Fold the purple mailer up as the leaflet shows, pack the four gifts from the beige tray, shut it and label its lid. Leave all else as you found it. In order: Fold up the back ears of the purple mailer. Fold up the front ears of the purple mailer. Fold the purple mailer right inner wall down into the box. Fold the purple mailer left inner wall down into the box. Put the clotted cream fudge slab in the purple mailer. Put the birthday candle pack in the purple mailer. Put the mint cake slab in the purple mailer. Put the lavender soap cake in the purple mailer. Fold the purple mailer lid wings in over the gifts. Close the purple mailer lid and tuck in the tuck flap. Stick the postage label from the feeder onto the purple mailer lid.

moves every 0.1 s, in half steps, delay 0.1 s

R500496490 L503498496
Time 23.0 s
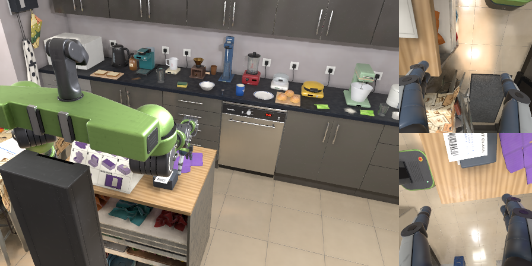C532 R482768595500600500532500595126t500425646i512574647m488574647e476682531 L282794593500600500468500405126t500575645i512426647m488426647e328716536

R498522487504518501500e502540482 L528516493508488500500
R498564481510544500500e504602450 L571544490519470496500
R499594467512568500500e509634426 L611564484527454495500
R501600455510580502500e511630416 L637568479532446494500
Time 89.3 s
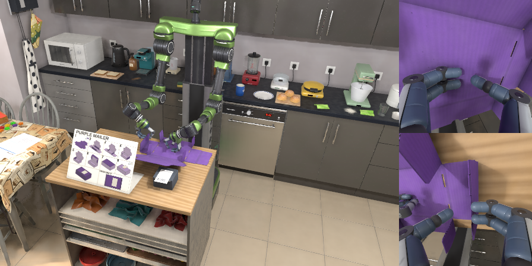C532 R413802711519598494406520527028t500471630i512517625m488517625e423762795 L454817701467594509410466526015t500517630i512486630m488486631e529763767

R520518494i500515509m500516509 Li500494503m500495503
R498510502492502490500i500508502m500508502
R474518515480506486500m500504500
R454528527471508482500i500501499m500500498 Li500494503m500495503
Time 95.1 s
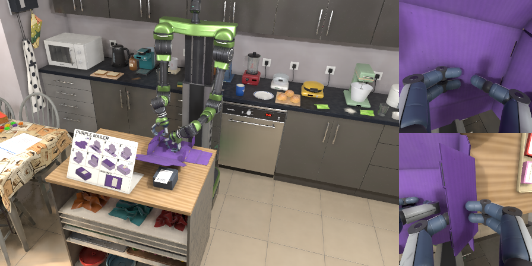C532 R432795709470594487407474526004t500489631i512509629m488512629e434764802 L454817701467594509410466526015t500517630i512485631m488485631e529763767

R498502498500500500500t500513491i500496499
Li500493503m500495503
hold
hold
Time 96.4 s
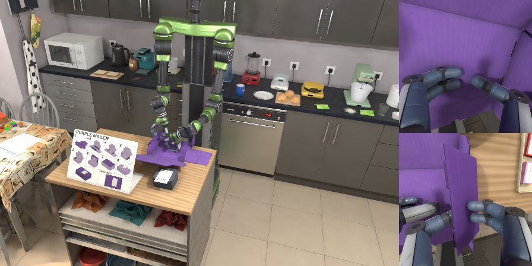C532 R432795709469594487407473526011t500486631i512513630m488516629e434764802 L454817701467594509410466526015t500517630i512485630m488485631e529763767

Rt500487499i500518500 Li500493503
Ri500514499m500506500
Ri500510499m500498500
Ri500503500 Li500493504
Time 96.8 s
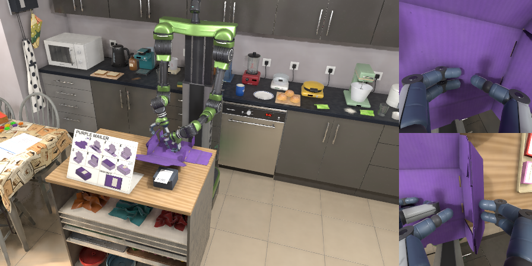C532 R432795709470594487407474526045t500470630i512532630m488533630e434764802 L454817701467594509410466526015t500517630i512485630m488485631e529763767

R498498500499500496500i500496501m500495500
R491484502495500483500i500494501
R485468511490500469500i500494500
R486460528488500459500m500497500
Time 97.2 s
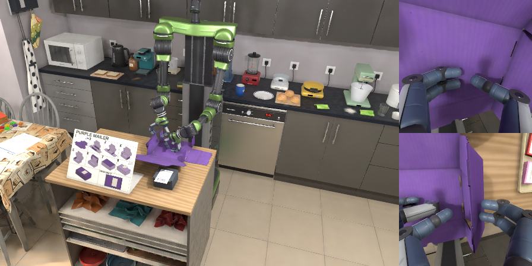C532 R431794709472595486406477527044t500470630i512532631m488529631e433764802 L454817701467594509410466526016t500517630i512485631m488485631e529763767

R493458545488500457500m500498500 Li500492504
R505464564489500455500m500499500
R521474580491498455500m500501500 Lm500495504
R541490592493496456500
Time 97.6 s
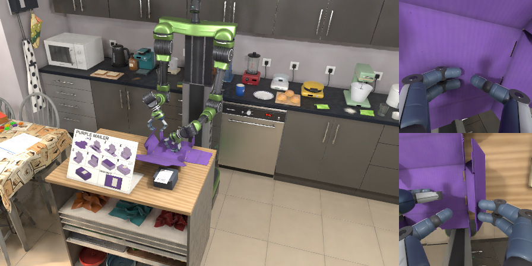C532 R430787715496598479404502527041t500470630i512529630m488527631e432765809 L454817701467594509410466526016t500517630i512484631m488485631e529763767

R557506601496492458500
R566518605497492463500m500501500
R569532602499492465500 Li500493503
R559558590499492473500
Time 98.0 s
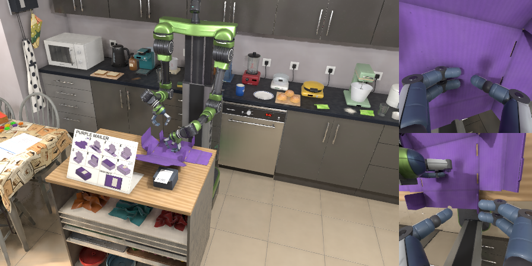C532 R439786732520595476406526524042t500470630i512529630m488529631e437765827 L454817701467594509410466526016t500517630i512484631m488484631e529763767

R546584573500494480500
R527610546
R512612519
R498574487
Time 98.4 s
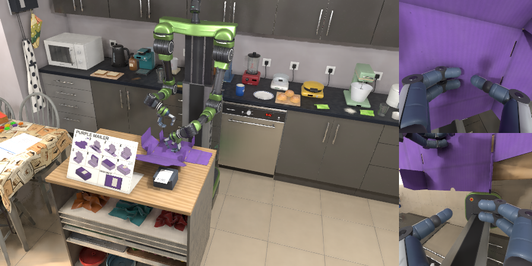C532 R448798745534591477410538520042t500470630i512529630m488529631e443762842 L454817701467594509410466526016t500517630i512484631m488484631e529763767

R491524465
R487482453
R486464448
R485460444 Lm500496503
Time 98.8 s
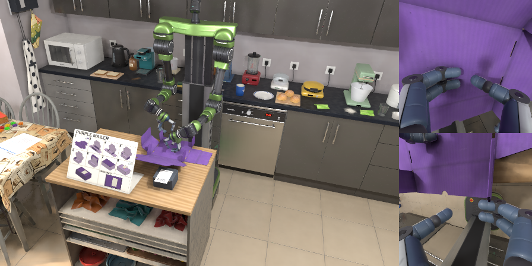C532 R447806742534591477410539520041t500470630i512528630m488529631e442763839 L454817701467594509410466526016t500517630i512484631m488484631e529763767

R482464437i500502502
R479470431i500503502
R480480427
R480490427502498498500
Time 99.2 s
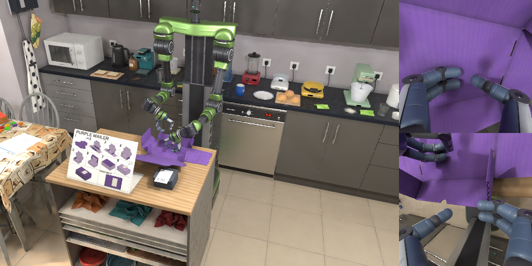C532 R445799734534591477410539521041t500470630i512527629m488529631e438765831 L454817701467594509410465526016t500517630i512484631m488485631e529763767

R480498427504498499500i500504503 Li500494503
R478508426509500498500i500505503
R481514433509500496500
R485512452
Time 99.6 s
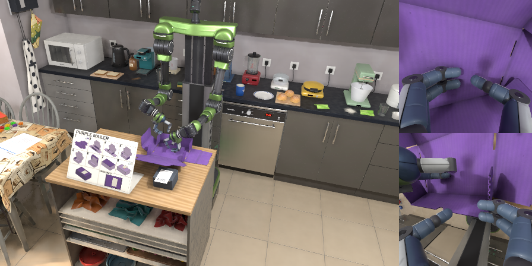C532 R442798722534592479410538521041t500470630i512528630m488529631e434766818 L454817701467594509410466526016t500517630i512484631m488485631e529763767

R492504470
R491476472494500501500
R486450458487500503500i500501500
R478446428483500505500
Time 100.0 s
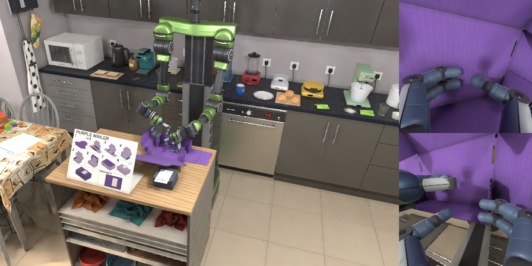C532 R440798716535592481410539522042t500470630i512531632m488528630e432765811 L454817701467594509410466526016t500517630i512485631m488485631e529763767

R473458403485500505500i500499499 Lm500495502
R470472388485500503500i500498499
R469480383487500503500i500498499
R467488381489500504500 Lm500495503
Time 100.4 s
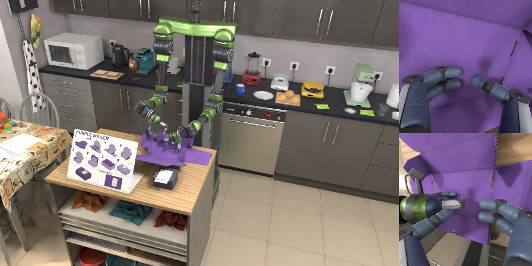C532 R437790704533591473410538519043t500470630i512531632m488529631e428764800 L454817701467594509410466526015t500517630i512485631m488485631e529763767

R467496381491500502500
R465502381
R465508381496500501500
R465518383 Li500493503
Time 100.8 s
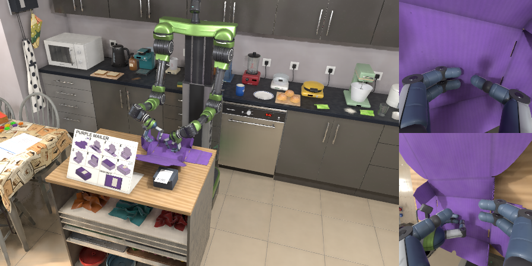C532 R431789682532589468409538516042t500470630i512530631m488529631e423758784 L454817701467594509410466526015t500517630i512485631m488485630e529763767

R469524394
R478520426 Lm500494504
hold
hold
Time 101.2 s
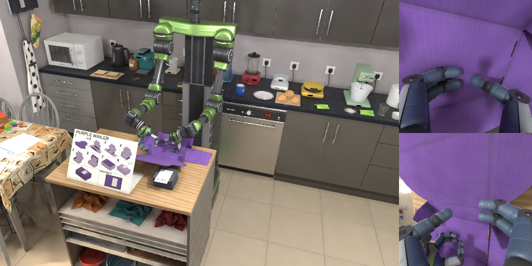C532 R425792664532589467409538516042t500470630i512529631m488529631e418749767 L454817701467594509410466525015t500517630i512485631m488485630e529763767

hold
hold
R498506498
R498530491
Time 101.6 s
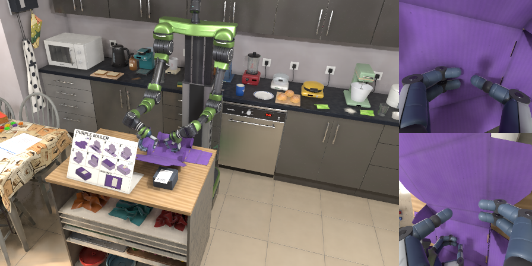C532 R425792663531589467409538516042t500470630i512529631m488529631e417748766 L454817701467594509410466526016t500517630i512485631m488485631e529763767

R497558485
R498578487
R500582498
R505552517498500502500
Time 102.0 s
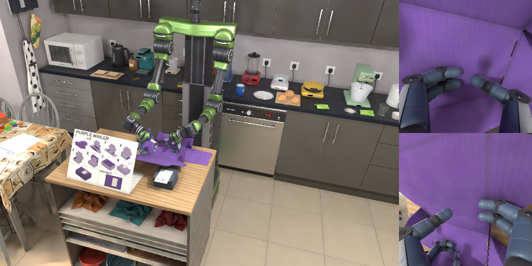C532 R425800661531589467409538516042t500470630i512529631m488529631e417746764 L454817701467594509410466526016t500517630i512485631m488485631e529763767

R510516539496500501500 Lm500494504
R514484552491500502500
R516462554489500504500
R517456557485500505500
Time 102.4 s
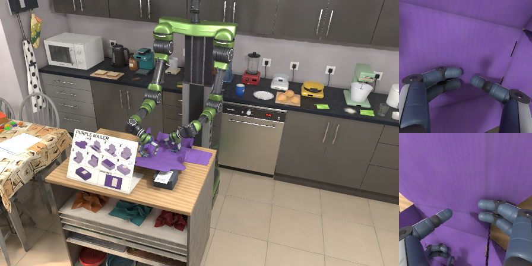C532 R426805666531588465409538515042t500470630i512529631m488529631e418750769 L454817701467594509410466525016t500517630i512485631m488485631e529763767

R518460561481498504500
R521470568478498506500 Li500493504
R520480571476500505500
R522492574476500505500
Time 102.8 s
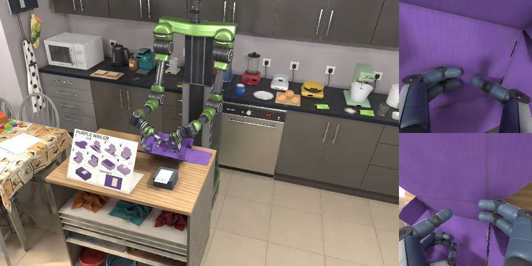C532 R429798675528585456407536511042t500470630i512529631m488529631e423759784 L454817701467594509410466526016t500517630i512485631m488485631e529763767

R521502576478500506500
R522512574487500503500
R521520569498500500500
R516524552505500497500
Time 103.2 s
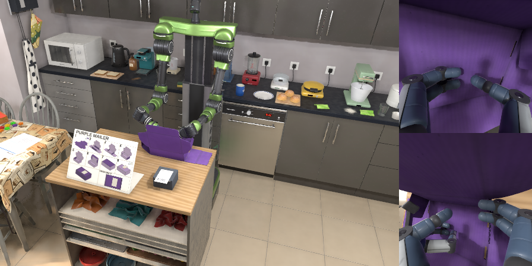C532 R432796688525580445406533506042t500470630i512529631m488529630e428764801 L454817701467594509410466526016t500517630i512484631m488485631e529763767

R512526533507500497500
R507520516505500497500
hold
Rm500503502
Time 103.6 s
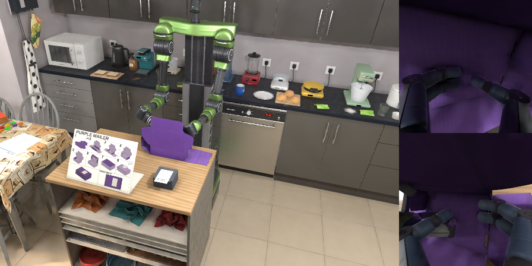C532 R434798694525581446406533507041t500470630i512529631m488527630e430765807 L454817701467594509410466526016t500517630i512484631m488485631e529763767

R502514500 Li500494503
hold
Rm500504503
Rm500505503 L501504506t500508500i500484502m500485503
L501462506t500512500i500478501m500479502
Rm500506504 L511420508503502507500i500477501m500477502
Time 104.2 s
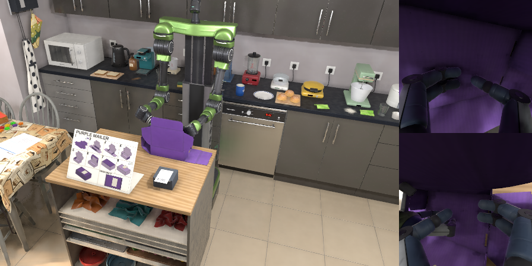C532 R434799695525581447406533507041t500470630i512529631m488526629e430765807 L454817701467594509410466526018t500518630i512483631m488484631e529763767

Rm500507504 L531386508496500509500i500489500m500487500
Rm500508505 L560386514492500509500i500503499m500502498
Rm500509505 L589406522488500508500i500508499m500507498
L606426532486500507500m500508498
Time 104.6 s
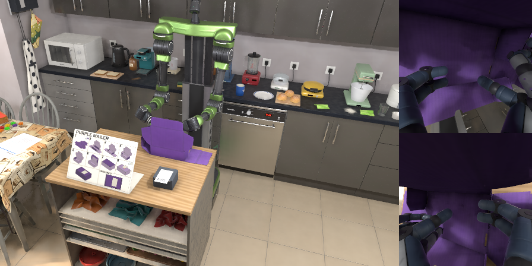C532 R434799695524582448406533508040t500470630i512529631m488526629e430765807 L458802703463593508411462526048t500529630i512464632m488464633e532764771

Rm500509504 L614442543484500507500i500504499
Rm500509504 L603460566487500505500i500502499
L586484591
Rm500510504 L564518599
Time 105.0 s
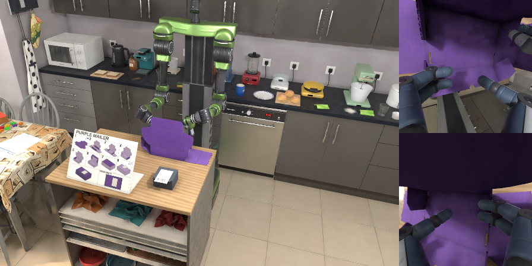C532 R434799695524582448406533508041t500470630i512529631m488527630e430765807 L475791709459591500413461530041t500529630i512471631m488472631e539766784

L545552589
L523560548
Rm500510504 L503538495
L488514451502502498500
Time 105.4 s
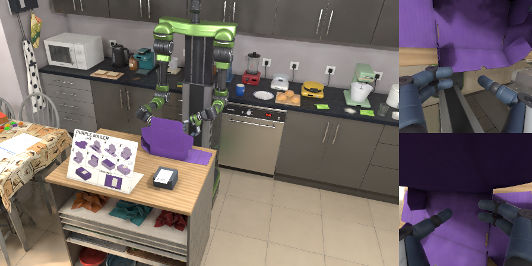C532 R434799695524581447406533507041t500470630i512529631m488528630e430765807 L484796723458591498413461530040t500529630i512472631m488472631e543765801

L478502426505500497500
L476502418507500497500
L474508417509500498500i500498502
Rm500510504 L476510426509500498500i500497503
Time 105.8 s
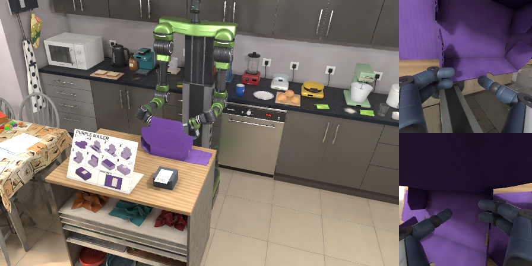C532 R434798695524581447406533507042t500470630i512529631m488528631e430765807 L482798714460592500413461530039t500529630i512475629m488472631e541766791

L481506441508500500500i500496503
L488504461
hold
L498502491m500498501
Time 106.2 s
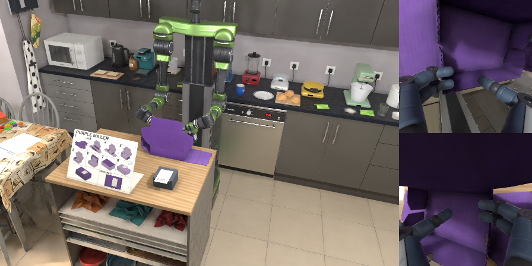C532 R434799695524582448406533508042t500470630i512529631m488528631e430765807 L479798703461592504412461528039t500529630i512472631m488474630e538765778

L498502498500500500500i500499500m500497502
Li500501499
hold
Lm500496502
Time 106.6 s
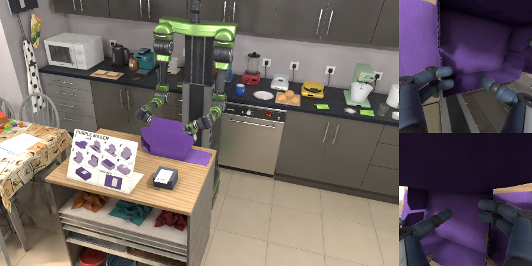C532 R434799695524582447406533508042t500470630i512529631m488528631e430765807 L478798702461592505412461528040t500529630i512471631m488473630e537765777

hold
hold
L493504486
Rm500511504 L484508468502500500500
L479514455500500502500
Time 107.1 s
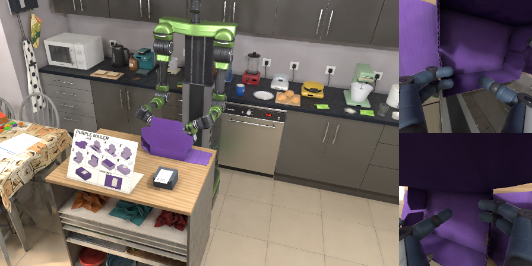C532 R434798695524582447406533508042t500470630i512529631m488528631e430765807 L478798702461592505412461528040t500529630i512472631m488473631e537765777

L478520449493500503500
L484524458489500504500m500497501
L489528473m500496502
L494522489
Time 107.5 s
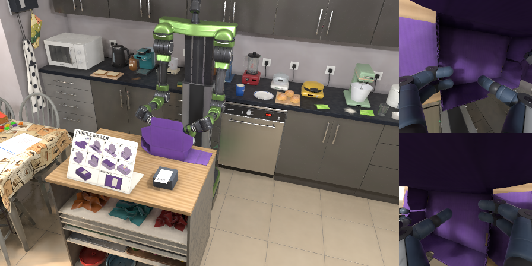C532 R434798695524582448406533508042t500470630i512529631m488529631e430765807 L475801694460592502412461529040t500529630i512472631m488472630e535764770

L498516500498500502500
L498514502m500495503
hold
Lm500494503
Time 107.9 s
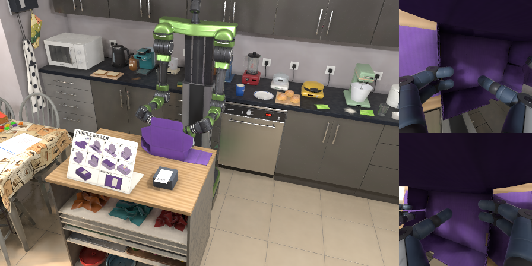C532 R434798695524582447406533507042t500470630i512529631m488529631e430765807 L475802692460592500412462530039t500529630i512473630m488474630e535764769

Li500499501
R499502506504500493500t500497500i500503500m500514504
R493458523509504486500m500515504
R481416541513510476500 Lm500493504
R452392556515514464500m500505500
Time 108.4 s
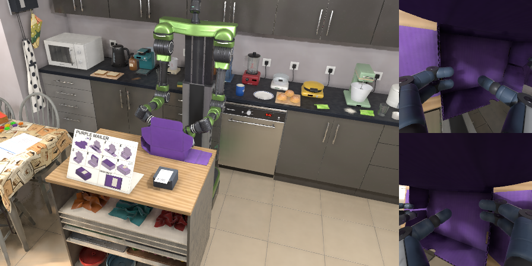C532 R434797696526582449407535509048t500468630i512531631m488536634e430765807 L474802692461592499412463530039t500529630i512474630m488473630e535764770

R424400564519518457500m500493497 Li500496502
R393432564518522453500m500490497
R374472560516524450500m500492497 Li500495503m500495502
R365520550512526449500 Li500494503
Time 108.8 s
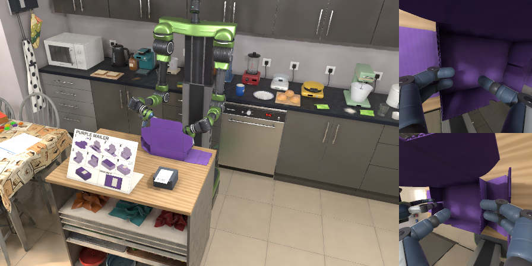C532 R423781706539579454418553522050t500467630i512532631m488536632e428765809 L474802692461592499412463530039t500529630i512475629m488471631e535764770

R376566538506526448500
R401606525502524449500 Li500494503
R430622514499522453500 Li500494503m500496501
R464612507500516467500 Li500493503
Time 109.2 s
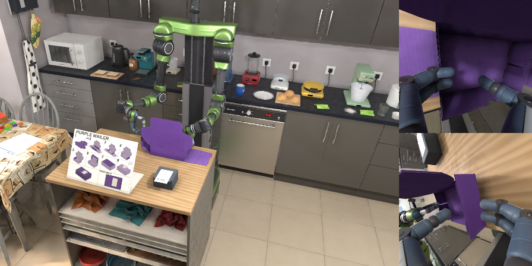C532 R403788713555568451441573535048t500467630i512532631m488533631e423765807 L474802692461592499412463530040t500529630i512474630m488471631e535764770

R487582502502508482500 Lm500497501
R500548500
Lm500498501
Li500493503
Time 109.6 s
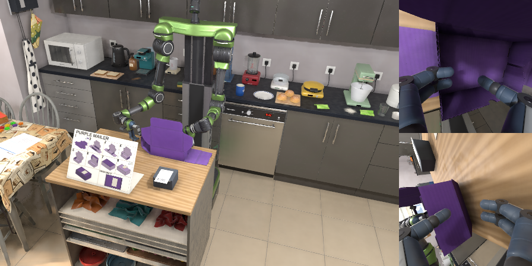C532 R399803713561559447456581538048t500467630i512532631m488533631e419764805 L474802692461592499412463530040t500529630i512473630m488470631e535764770

Lm500499501
Li500493504
hold
Lm500499501
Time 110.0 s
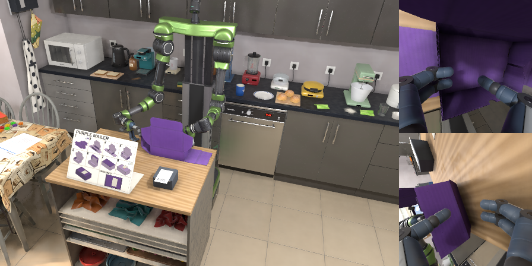C532 R399804713561559447455581539048t500467630i512532631m488533631e419764805 L474802692461592499412463530040t500529630i512472630m488471631e535764770

hold
R504498501
hold
Lm500498500
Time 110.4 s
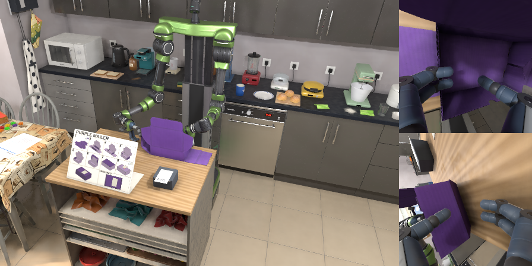C532 R399804713561559447455581539048t500467630i512532631m488533631e419764805 L474802692461592499412463530040t500529630i512472631m488472631e535764770

hold
hold
R537492491498502500500
R571484482496502497500
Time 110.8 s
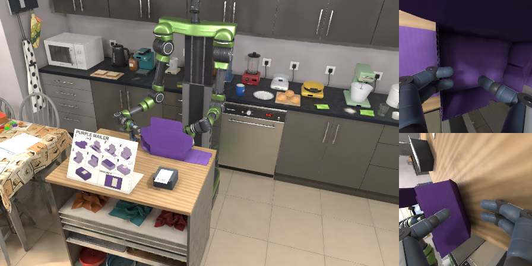C532 R399804714561559447455581539048t500467630i512532631m488533631e419764805 L474802692461592499412463530040t500529630i512472631m488473630e535764770

R599472477495502497500
R605466474490500498500 Lm500497502
R607470477485496503500
R602482478482492511500
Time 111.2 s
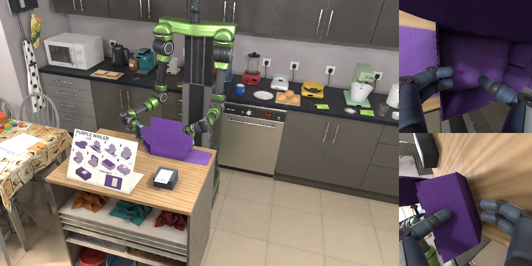C532 R412800710561557445456582537048t500467630i512532631m488533631e426765810 L474802692461592499412463530040t500529630i512472631m488472630e535764770

R583494484483488523500
R561504490487484534500
R538508495492484541500
R525510499495484544500m500499500
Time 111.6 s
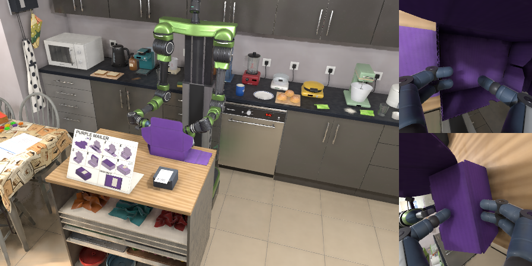C532 R427798707558559444445579527048t500467630i512532631m488533630e431766814 L474802692461592499412463530040t500529630i512472631m488472630e535764770

R518512500497486544500
R514512501499488547500
R512514500499492547500 Li500495503
R512514500498494549500
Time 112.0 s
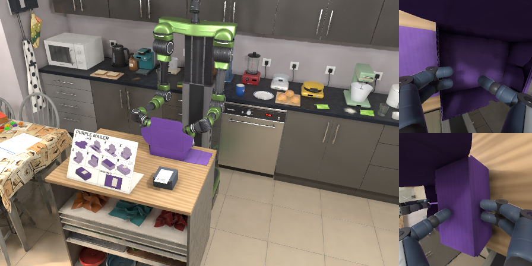C532 R430801707546571447425563519048t500467630i512532631m488532630e432766816 L474802692461592499412463530040t500529630i512472631m488472631e535764770

R510514500498496549500
R508514500498498549500
R508514500498502549500
R506516499498506549500 Li500494502m500497502
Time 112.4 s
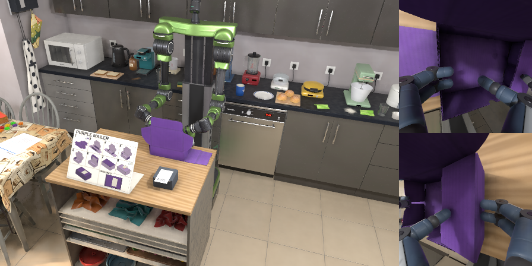C532 R431803707526581447410540516048t500467630i512532631m488532630e434766819 L474802692461592499412463530040t500529630i512472631m488472631e535764770

R505520497497510546500
R503524496495514544500
R501520496495514536500t500500499
R500516498497512526500
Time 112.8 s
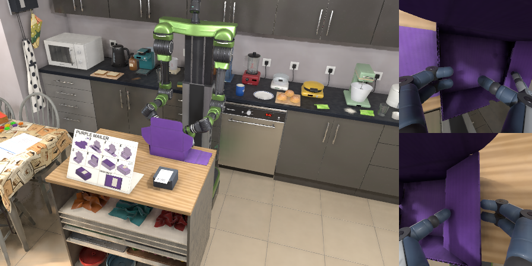C532 R431806707500584445403514521048t500467630i512532631m488532630e435766824 L474802692461592499412463530040t500529630i512472631m488472631e535764770

R500508498497508516500t500501500
hold
hold
hold
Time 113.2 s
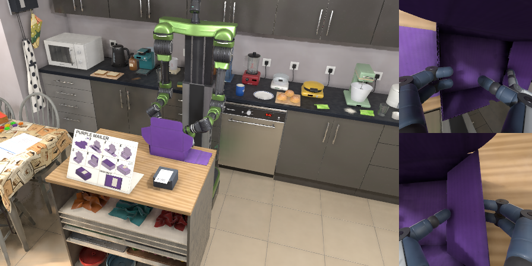C532 R431808706488582444403503526048t500467629i512532631m488532630e435765827 L474802692461592499412463530040t500529630i512472631m488472631e535764770

hold
R494508501502502502500i500495500m500495500 Li500495503
R487514502501504504500i500499500
R481518504501504504500m500495500
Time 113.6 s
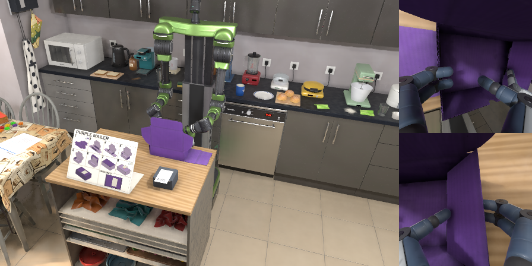C532 R431809707487582444404502527046t500467629i512530631m488530630e435765827 L474802692461592499412463530040t500529630i512472631m488472631e535764770

R479518504501504504500i500502500m500495500
R479514504t500501500m500495500
R483512503m500495500
Rm500495500
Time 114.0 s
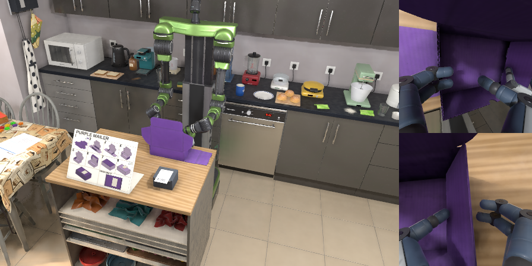C532 R428812707484582445404500528045t500465630i512531631m488524630e436765828 L474802692461592499412463530040t500529630i512472631m488472631e535764770

Rm500495500
Rm500495500
Rm500495500 Lm500497501
Rm500495500
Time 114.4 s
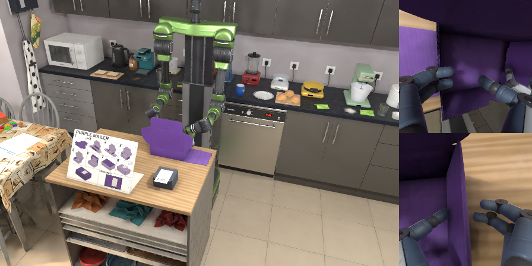C532 R427812708484582445404500529043t500465630i512532631m488518630e436765828 L474802692461592499412463530040t500529630i512472631m488472631e535764770

Rm500495500
R498502500m500495500
R498506500m500495500
R498510500m500495500
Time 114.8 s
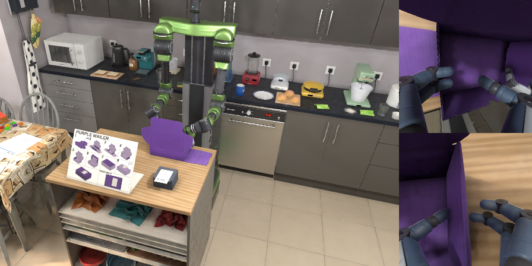C532 R427812708484582445404500529040t500465630i512532631m488513630e436765828 L474802692461592499412463530040t500529630i512472631m488472631e535764770

R498512500m500495500 Lm500498501
R498514500m500495500
R498514500t500505499i500498499m500499499
Rt500509497i500495498m500497497
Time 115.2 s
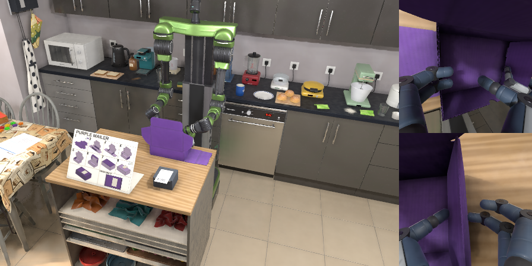C532 R427814708484582445404500529038t500465630i512532631m488509631e436765828 L474802692461592499412463530040t500529630i512472631m488472631e535764770

Rt500513496i500492498m500494496
hold
Ri500495499m500493497
Rt500510497i500497499m500491497
